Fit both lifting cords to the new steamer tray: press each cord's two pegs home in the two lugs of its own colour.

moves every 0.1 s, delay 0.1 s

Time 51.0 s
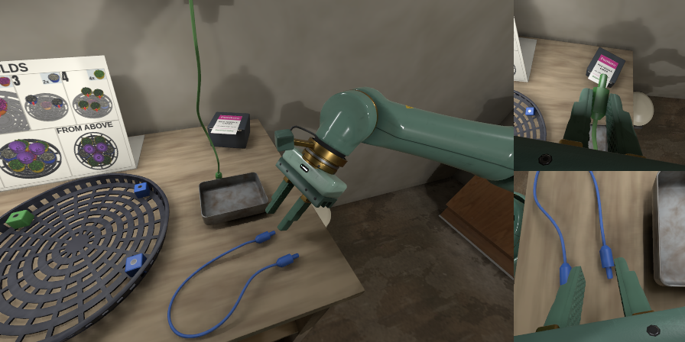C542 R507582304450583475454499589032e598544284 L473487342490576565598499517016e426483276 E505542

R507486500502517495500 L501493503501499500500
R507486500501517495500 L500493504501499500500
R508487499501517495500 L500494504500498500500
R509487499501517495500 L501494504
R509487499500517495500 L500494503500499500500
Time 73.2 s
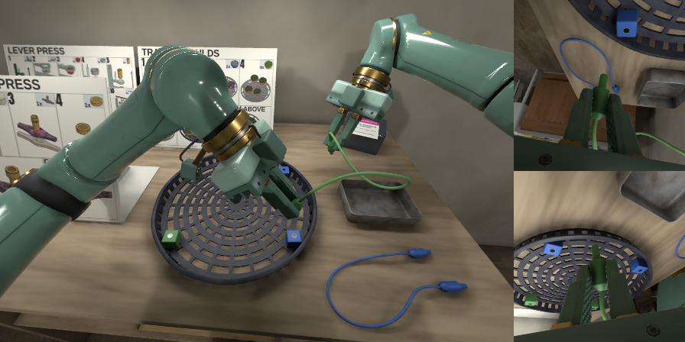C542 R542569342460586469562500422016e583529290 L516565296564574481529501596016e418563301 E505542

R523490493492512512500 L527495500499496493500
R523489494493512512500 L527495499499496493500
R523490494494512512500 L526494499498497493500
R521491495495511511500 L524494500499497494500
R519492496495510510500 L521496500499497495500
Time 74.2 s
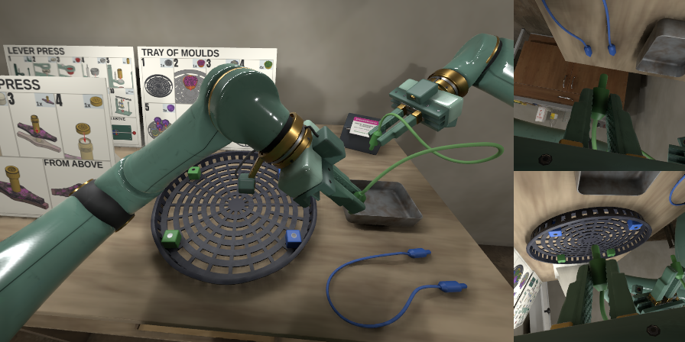C542 R561561338425562475533501406016e604537280 L537561296577561484519501598016e435569302 E505542

hold
hold
B500500501
B500502508
B501506520
B501509534
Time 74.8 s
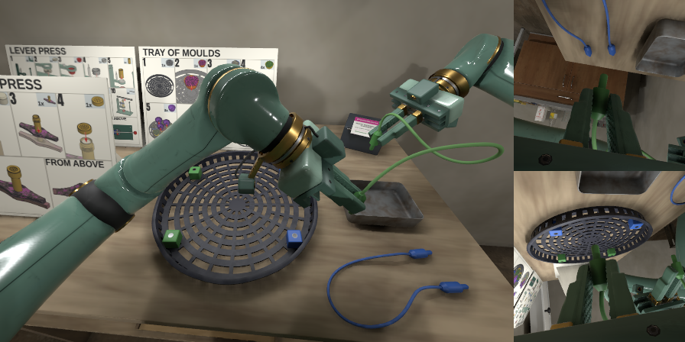C542 R561561338425561475532501405016e604538280 L537561296577561484520501598016e434570302 E505542

B501512547
B501515558
B502518565
B502519571
B502520574
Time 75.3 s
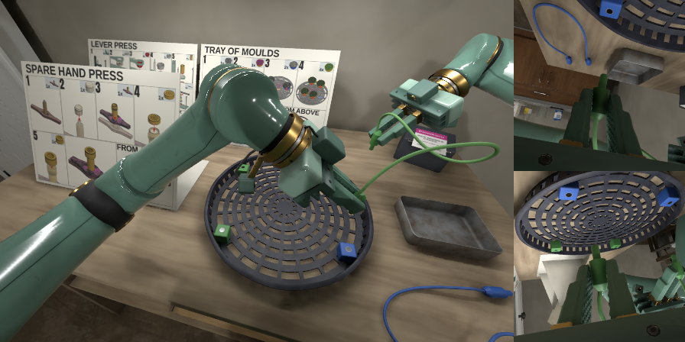C542 R561561338425562475532501405016e604538280 L537561296577561484520501598016e434570302 E505542

B501520573
B501518568
R500499499 B501516561
B502514552
B502511540
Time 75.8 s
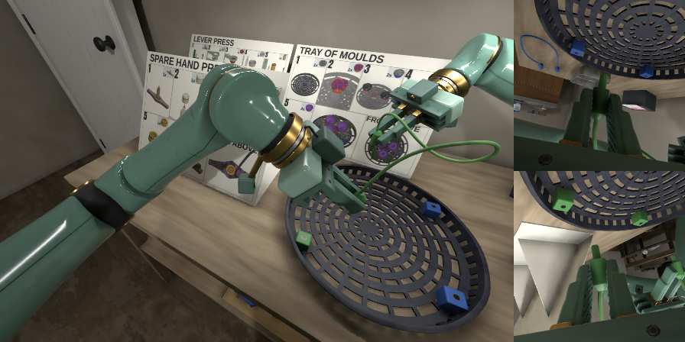C542 R561561338425562475533501405016e605538280 L537561296578561484520501598016e435570301 E505542

B501507526
B500503512
hold
hold
hold
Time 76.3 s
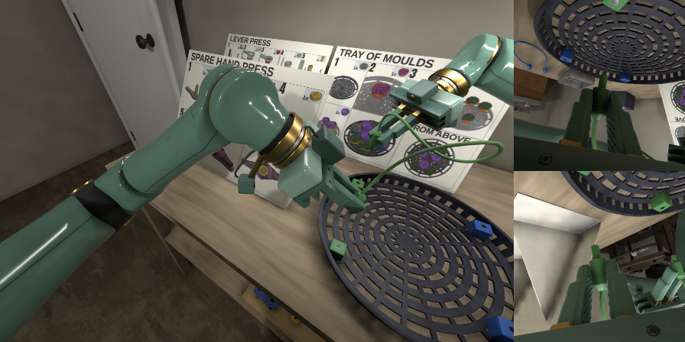C542 R561561338425562475532501405016e605538280 L537561296578561484520501598016e435570302 E505542

hold
hold
R501508499 L501508498
R501517498 L501517498
R502524498 L502524498
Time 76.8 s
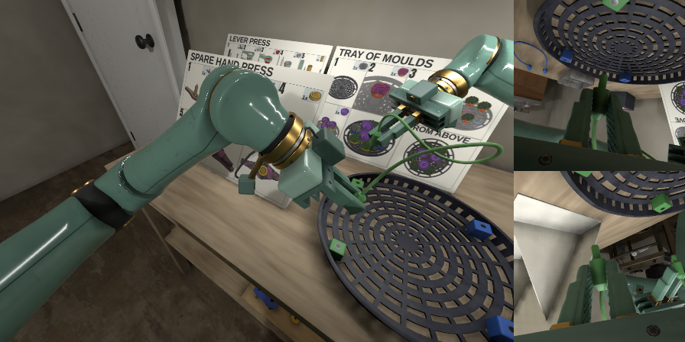C542 R561563338425562475532501405016e605538280 L537563296577561484520501598016e435570301 E505542

R502527498 L502527498
R502528499 L502528498
R501525499 L502525499
R501520499 L501520499
R501514498 L501515498
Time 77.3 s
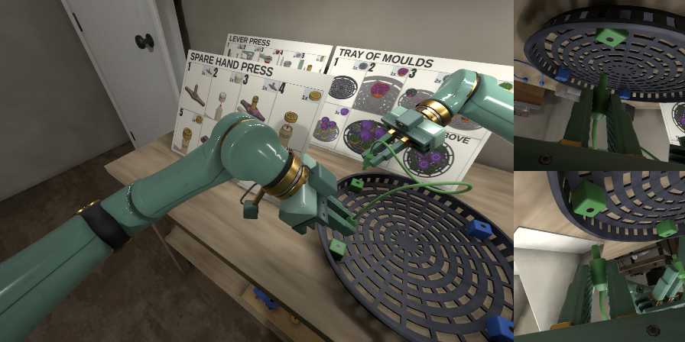C542 R562577338425561475532501405016e606546279 L538577295577561484520501598016e433579297 E505542

R501507499 L501508498
R500502499
hold
hold
hold
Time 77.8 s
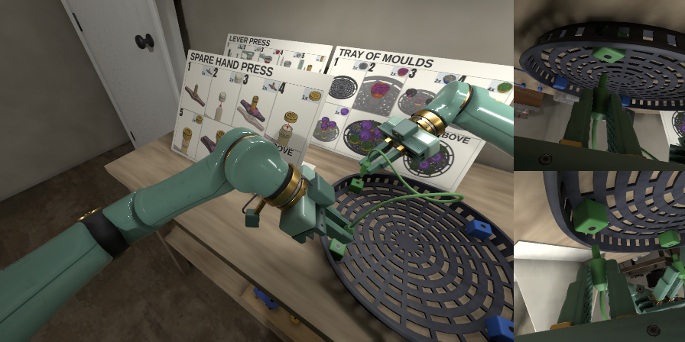C542 R562581338425562475532501405016e607548278 L539581295577561484520501598016e432582296 E505542

hold
L499500500
hold
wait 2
R499503499 L499503500
R499507499 L499507500
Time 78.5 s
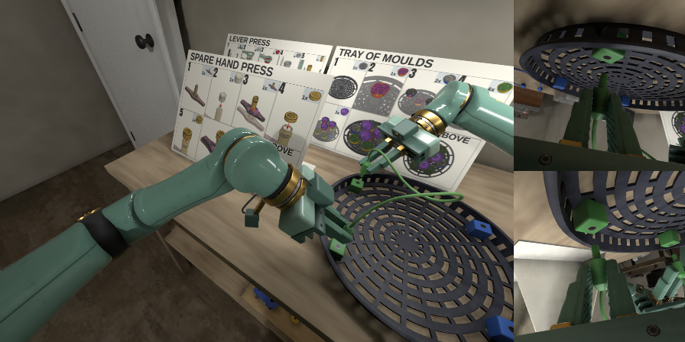C542 R562581338425562475532501405016e607548278 L539581295577561484520501598016e432582296 E505542

R499510499 L499509499
R499510499 L499509499
R499509499 L499508499
R500507499 L499508500
R500507499 L500508500
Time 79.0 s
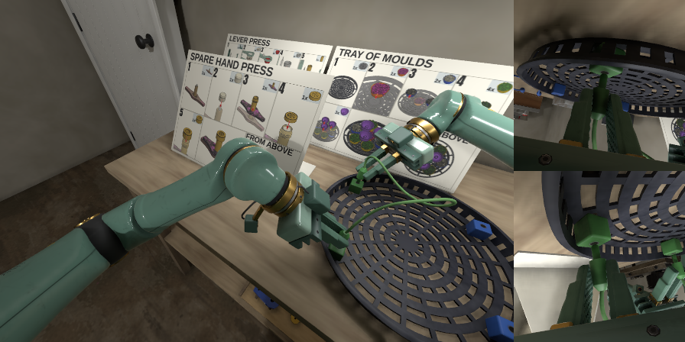C542 R562586337425562475532501405016e606550278 L538586295577561484520501598016e431584294 E505542

R500508499 L500509499
R500510499 L500510499
R500512499499500499500 L500512499
R500512499 L500512499
R500515499 L500515500
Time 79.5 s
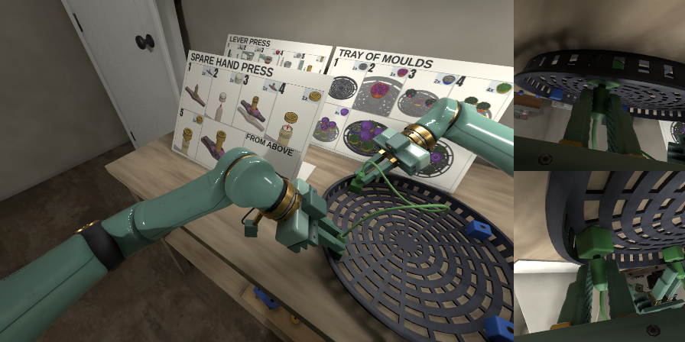C542 R562589338425561476532502405016e606552279 L538589295579560485519500598016e430587293 E505542

R500516499 L500514500
R500513499 L500513500
hold
hold
R500509499 L501509500
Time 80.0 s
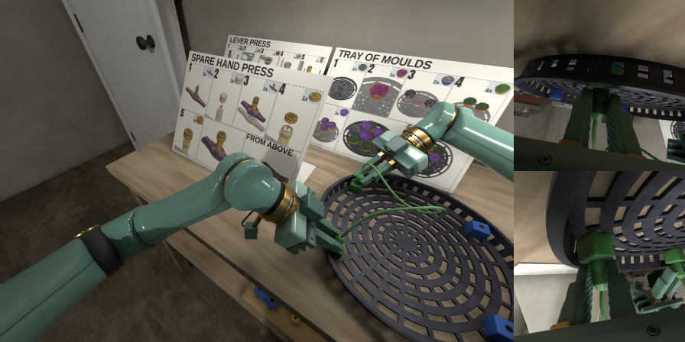C542 R562591338424560476532502405016e606553279 L538590296580558485519499598016e429589292 E505542

R500505500 L501505500
R500501500 L501502500
R500499499 L501499500
R500498499 L500498499
hold
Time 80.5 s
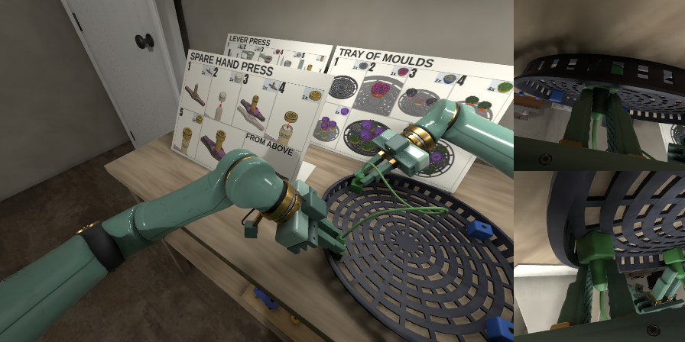C542 R562590337425561475532501405016e606552278 L538590295578561484520501598016e430587292 E505542

hold
L500499499500500501500
hold
L500500500
R500500500
R500501500500500500518 L500501500500500500518
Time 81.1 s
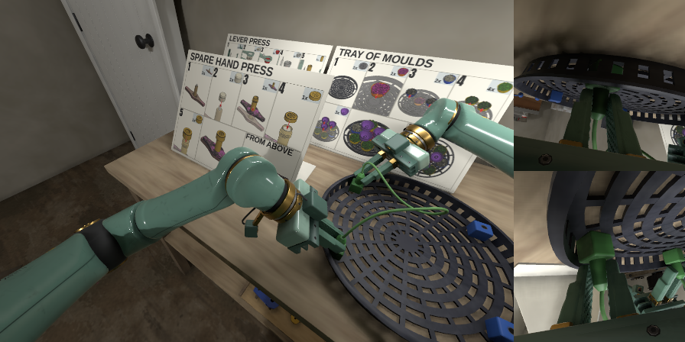C542 R562590337425562475532501405016e606552278 L538590295577562484520501598016e430586293 E505542

hold
hold
hold
R501500500 L498500500
R507497502 L492498501
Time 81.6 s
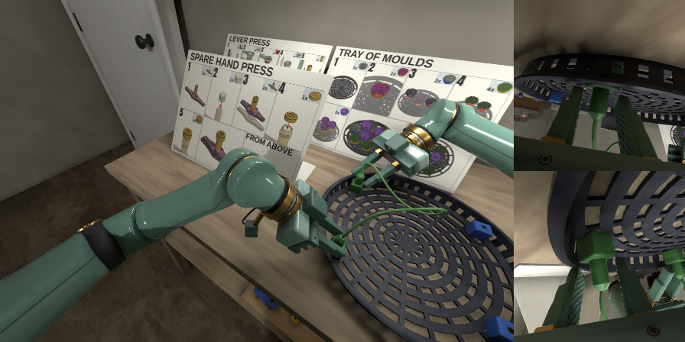C542 R562590337425562475532501405034e606552278 L538590295577561484520501598034e430586293 E505542

R515494504 L484494503
R519488506501500497500 L479487504501503502500
R519481506501500495500 L479480503501506505500
R515474504502500493500 L485474500502510508500
R509470502503500491500 L491471498503513509500
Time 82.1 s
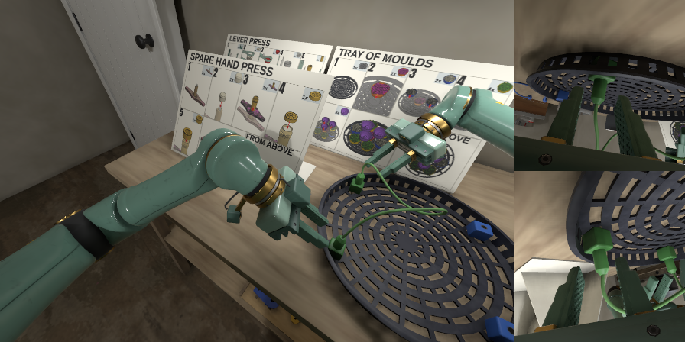C542 R570584340428565476532500405034e604547281 L529584297573565481525501597034e425582295 E505542

R506468500503500490500 L494469498503514510500
R505469500503500489500 L495468498504513510500
R506468501503500489500 L495467498505513510500
R506468502503499490500 L494468498505514510500
R506468502504499490500 L493468499505514509500
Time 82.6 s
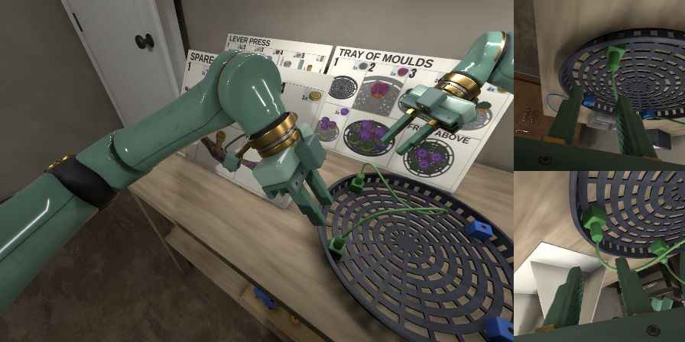C542 R574567341442579480532500405034e604534280 L526567296554579470549500587034e431559304 E505542

R506469501504500490500 L492468500506513509500
R506469500503500490500 L492468500507513509500
R505469500503500490500 L493470501507513508500
R503473501503500491500 L494474501506511506500
R503477501502500493500 L495477501505509505500
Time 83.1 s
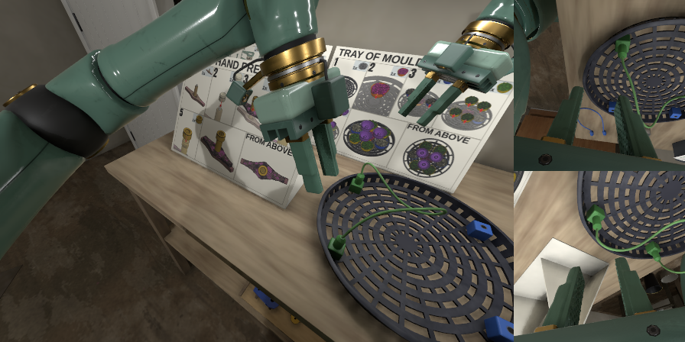C542 R577550342458589485532500405034e599520280 L521551296532589469569500573034e438534306 E505542

R503483500502500495500 L496482500504507504500
R502487500502500496500 L498487500504505503500
R501493500 L499493500502503502500
R500497499500500499500
hold
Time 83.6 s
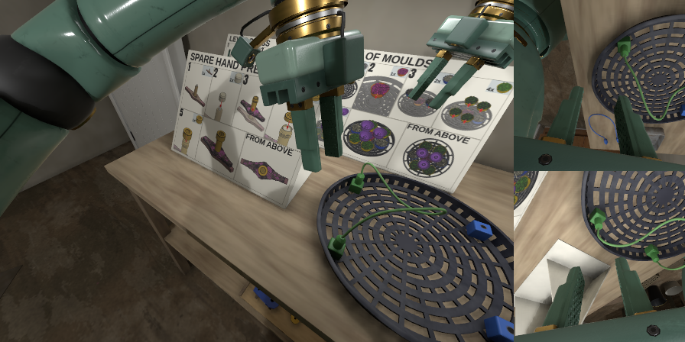C542 R578543343465593488532500405034e595514280 L520544297524593471576501565034e441522303 E505542

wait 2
L500499499
R499500500
hold
R499500500
hold
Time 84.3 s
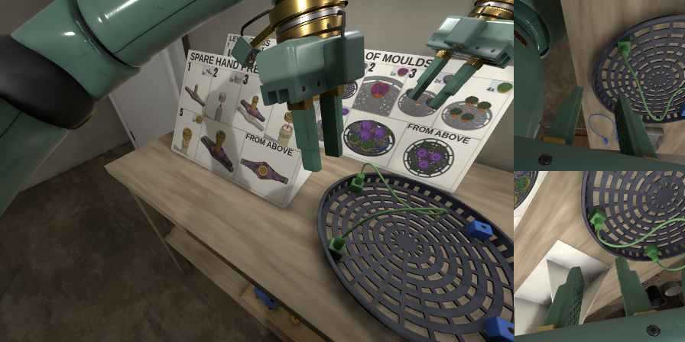C542 R578543343465593488532500405034e595514280 L520544297524593471576501566034e441522303 E505542

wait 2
B500499498
B498496489
B496493477
B494489465
B492485454
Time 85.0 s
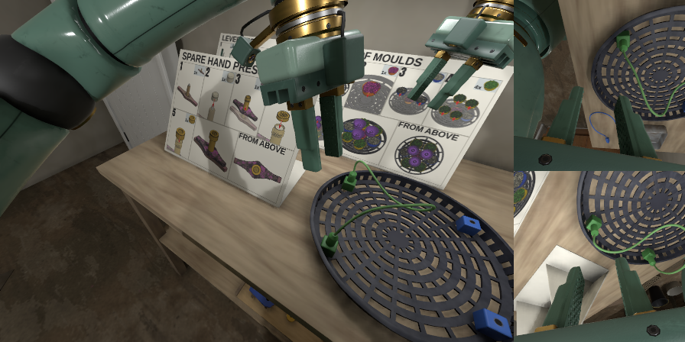C542 R578543343465593488532499405034e595514280 L520544297524593471576501566034e442522303 E505542

B490481444
B488479435
B487477429
B486476425
B485475423
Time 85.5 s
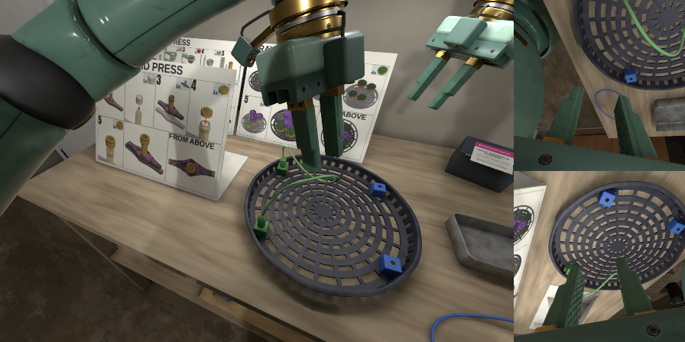C542 R578543343465593488532500405034e595514280 L520544297524593471576501565034e441522303 E505542

B486475423
B486475425
B487477429
B488479435
B490481443
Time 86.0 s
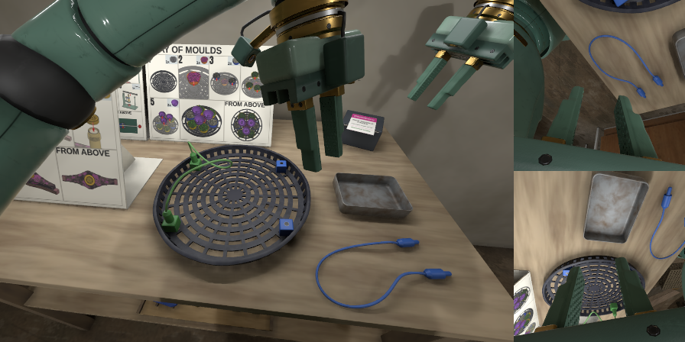C542 R578543343465593488532500405034e594514280 L520544297524593471576501566034e441522303 E505542

B491484452
B493488463
B496492475
B498496488
hold
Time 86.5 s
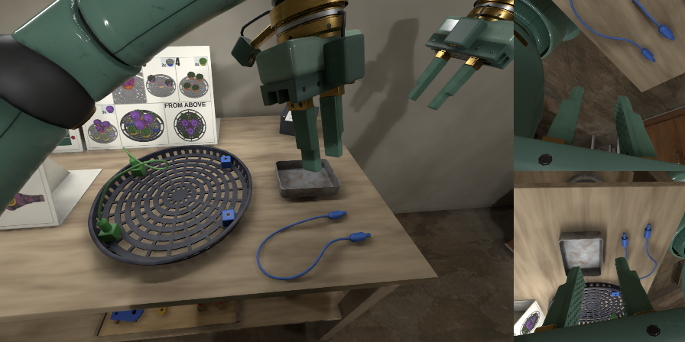C542 R578543343464593488532500405034e594514280 L520544297524593471576501566034e441522303 E505542

hold
hold
hold
R496503495501500498500 L498503503502503501500
R491507490501501496500 L494506508503507502500
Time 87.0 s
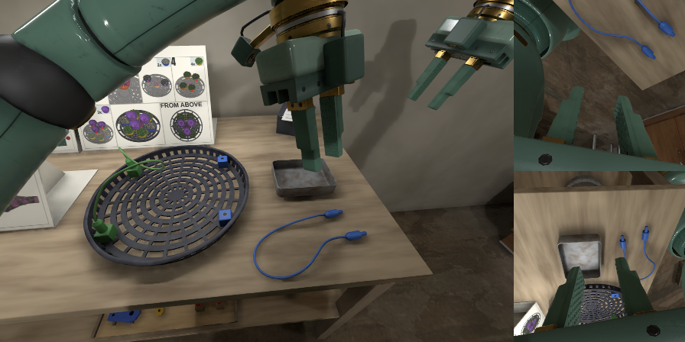C542 R578543343465593488532500405034e595514280 L520544297524593471576501566034e441522303 E505542

R487511485502501494500 L493508512505510503500
R484513482503501492500 L492510515506512504500
R482515480503501491500 L492513517508513505500
R481515480503502491500 L491514518509514505500
R481516479503502491500 L491514519509515504500
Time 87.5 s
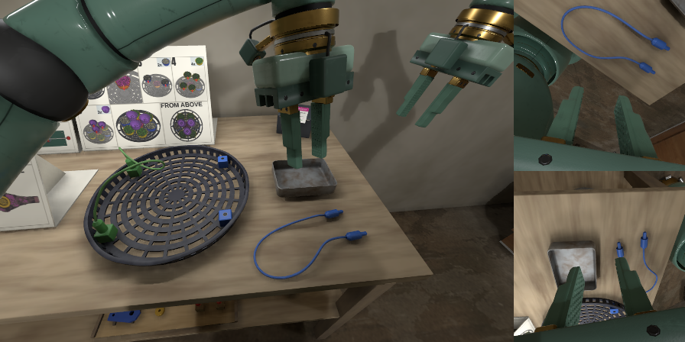C542 R571550335477597492531500405034e606518273 L516549304513596477587500550034e442518302 E505542

R480517478502501491500 L491513520509515503500
R480517479502501490500 L491513521509515503500
R480516479502502490500 L492514521509515503503
R480516479502502491500 L493514520509515502500
R481516478502501491500 L493514520510515501496
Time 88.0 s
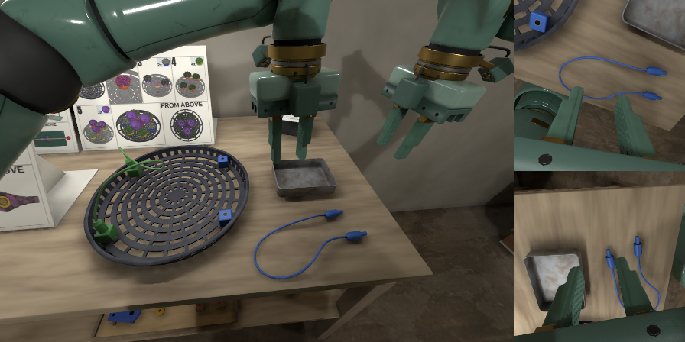C542 R560559324495600498527499404034e609521272 L511557315502600490597500524037e442516301 E505542

R480515478502501490500 L493514520510515501500
R480514479502501490500 L493514520510515501500
R480515479502501490500 L493514520510515500500
R480516479502502490503 L493515519510515499500
R480516479502502490500 L493515519509515498500
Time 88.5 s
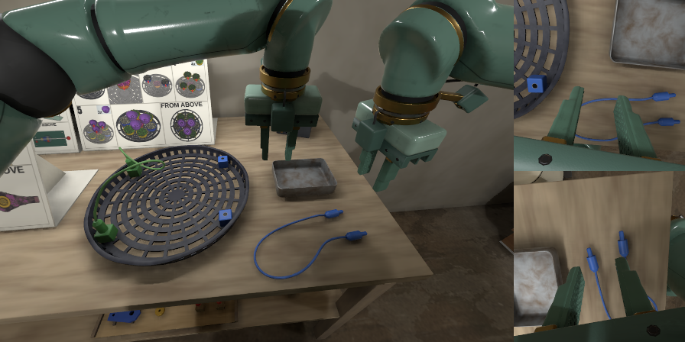C542 R550568313513599503525499403034e605521276 L507565327501600508600500495033e439517302 E505542

R482517480502501489496 L494513519509515498500
R486518484503501487500 L495512518509514498500
R490519487503501485500 L495511516508512498500
R495519491503500484500 L496508513506510498500
R499518495503500485500 L497506510504507498500
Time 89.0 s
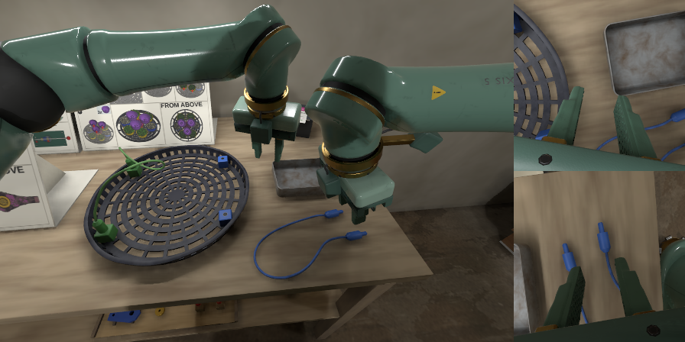C542 R542576304533594507522499402033e591520284 L504572336507597522596500471033e431523303 E505542

R502516498503500486500 L498504507503505498500
R502514500503500488500 L499503505503504499500
R502511500502500491500 L499502503502503499500
R502507500502500493500 L500501502501503499500
R501503499501500496500 L500500501
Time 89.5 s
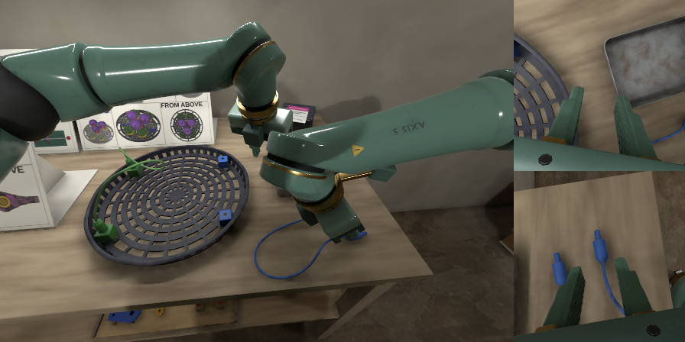C542 R542586303558581511521499402033e578519289 L503576341513595527591499459033e428526304 E505542

hold
hold
hold
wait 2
R501500499 L501499499
hold
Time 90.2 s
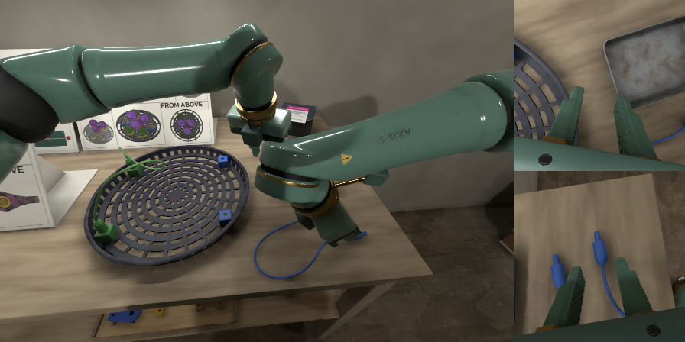C542 R542587303560579512521499402033e576519289 L503576342514595527591499458033e428526304 E505542

hold
hold
R506506500
R511512501
R514517502
